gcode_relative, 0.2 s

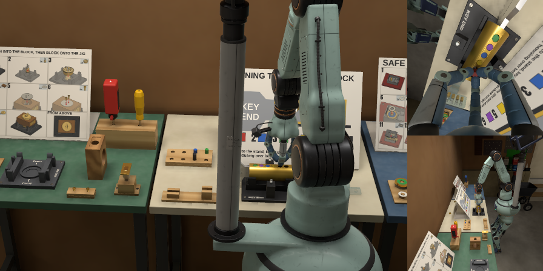R 330 66 102, 0 0 -100, 100 1 0, 7, tips 0 -12 145, 10 6 145, -9 6 145. Base. Camera -1268 193 1163, 85 5 -53, 7 -100 1

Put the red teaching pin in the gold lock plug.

G91 G1 X0.0 Y-0.1 Z-1.0 A0.0 B0.0 C0.0 S0.0
